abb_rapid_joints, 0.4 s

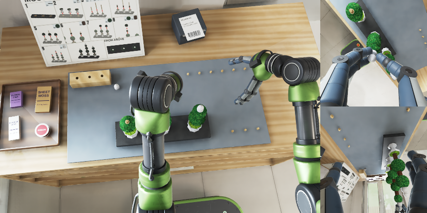R joints -1 11 101 23 -69 -167, 595 -101 206, 0 50 -86, -100 1 0, 126, tips 0 -74 145, 12 73 146, -12 73 147. L joints -5 11 126 21 -103 152, 504 157 302, 0 6 -100, 74 -67 -4, 9, tips 0 13 145, 12 -11 147, -12 -15 146. Torso joints 706. Camera 230 193 1082, 33 -3 -94, -11 -99 -1
T_ROB_R: MoveAbsJ [-1.0,11.1,100.8,23.5,-69.0,-167.3], vmax, fine, tool0;
T_ROB_R: g_MoveTo 126.1;
T_ROB_R: Set_thumb [0.0,-73.9,145.4];
T_ROB_R: Set_index [11.5,73.0,146.3];
T_ROB_R: Set_middle [-11.5,72.5,146.5];
T_ROB_L: MoveAbsJ [-4.7,10.7,125.8,20.7,-102.9,152.4], vmax, fine, tool0;
T_ROB_L: g_MoveTo 9.0;
T_ROB_L: Set_thumb [0.0,13.2,144.9];
T_ROB_L: Set_index [11.5,-11.0,146.8];
T_ROB_L: Set_middle [-11.5,-14.8,146.2];
Set_torso [706.3];

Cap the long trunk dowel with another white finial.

T_ROB_R: g_MoveTo 125.7;
T_ROB_R: Set_thumb [0.0,-73.0,145.6];
T_ROB_R: Set_index [11.5,72.9,146.4];
T_ROB_R: Set_middle [-11.5,72.9,146.4];
T_ROB_L: MoveAbsJ [-4.6,10.7,125.7,20.7,-102.7,152.4], vmax, fine, tool0;
T_ROB_L: g_MoveTo 9.1;
T_ROB_L: Set_thumb [0.0,14.3,144.9];
T_ROB_L: Set_index [11.5,-12.0,146.8];
T_ROB_L: Set_middle [-11.5,-15.9,146.3];
